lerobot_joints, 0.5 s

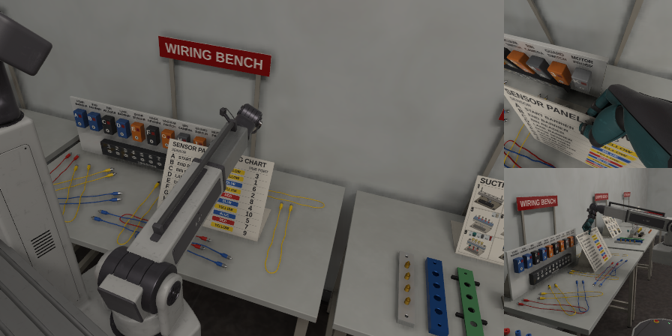R joints -14 100 170 24 -92 15, 643 266 241, -59 33 -74, 81 27 -52, 0, tips 15 39 122, 20 51 120, 5 52 122, -13 52 120, -28 58 107. Torso joints 680. Base. Camera -271 -493 1047, 68 45 -58, 59 -81 6
{"j1.pos": -13.9, "j2.pos": 99.8, "j3.pos": 169.9, "j4.pos": 24.5, "j5.pos": -91.9, "j6.pos": 15.3, "grip.pos": 0, "thumb_x.pos": 15.3, "thumb_y.pos": 39.2, "thumb_z.pos": 121.5, "index_x.pos": 19.9, "index_y.pos": 51.1, "index_z.pos": 119.9, "middle_x.pos": 5.3, "middle_y.pos": 51.8, "middle_z.pos": 122.0, "ring_x.pos": -13.2, "ring_y.pos": 51.6, "ring_z.pos": 120.5, "little_x.pos": -27.7, "little_y.pos": 58.4, "little_z.pos": 107.2, "t1.pos": 680.0, "forward.pos": 0.0, "left.pos": 0.0, "turn_left.pos": 0.0}

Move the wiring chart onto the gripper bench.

{"j1.pos": -13.4, "j2.pos": 100.7, "j3.pos": 196.3, "j4.pos": 27.0, "j5.pos": -98.5, "j6.pos": 14.5, "grip.pos": 0, "thumb_x.pos": 19.4, "thumb_y.pos": 70.3, "thumb_z.pos": 104.3, "index_x.pos": 19.9, "index_y.pos": 35.0, "index_z.pos": 112.2, "middle_x.pos": 4.8, "middle_y.pos": 43.6, "middle_z.pos": 117.9, "ring_x.pos": -11.1, "ring_y.pos": 43.6, "ring_z.pos": 116.5, "little_x.pos": -27.6, "little_y.pos": 62.4, "little_z.pos": 107.2, "t1.pos": 680.1, "forward.pos": 0.0, "left.pos": -0.1, "turn_left.pos": 0.0}
